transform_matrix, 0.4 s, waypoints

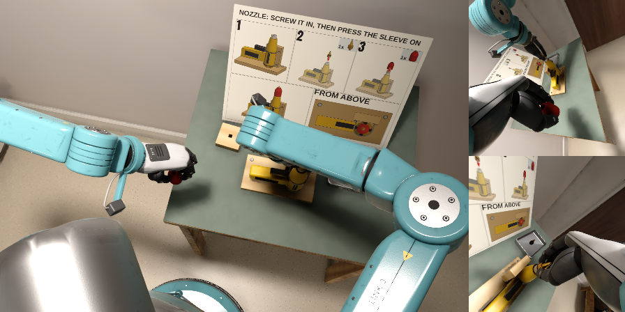R 483 -173 161, 0 1 -100, 29 -96 -1, 9, tips 15 33 124, 24 57 125, 6 57 125. L 371 69 179, 0 0 -100, -64 77 0, 19, tips 15 -28 124, 23 -63 126, 7 -62 125. Base. Camera 157 -124 975, 34 11 -93, 31 -95 0
right matrix: 0.957 0.291 0.003 0.483 0.291 -0.957 0.015 -0.173 0.008 -0.013 -1.000 0.161; gripper: 0.009; thumb: 0.015 0.033 0.124; index: 0.024 0.057 0.125; middle: 0.006 0.057 0.125
left matrix: -0.767 -0.641 0.000 0.371 -0.641 0.767 0.002 0.069 -0.001 0.002 -1.000 0.179; gripper: 0.019; thumb: 0.015 -0.028 0.124; index: 0.023 -0.063 0.126; middle: 0.007 -0.062 0.125
base: 0.000 0.000 0.000

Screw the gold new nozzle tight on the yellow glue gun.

right matrix: 0.963 -0.270 0.005 0.483 -0.270 -0.963 0.006 -0.172 0.003 -0.007 -1.000 0.161; gripper: 0.000; thumb: 0.016 0.048 0.119; index: 0.022 0.051 0.123; middle: 0.006 0.048 0.121
left matrix: -0.760 -0.649 0.003 0.371 -0.649 0.760 0.002 0.069 -0.004 0.000 -1.000 0.179; gripper: 0.005; thumb: 0.016 -0.047 0.118; index: 0.022 -0.053 0.122; middle: 0.006 -0.054 0.122
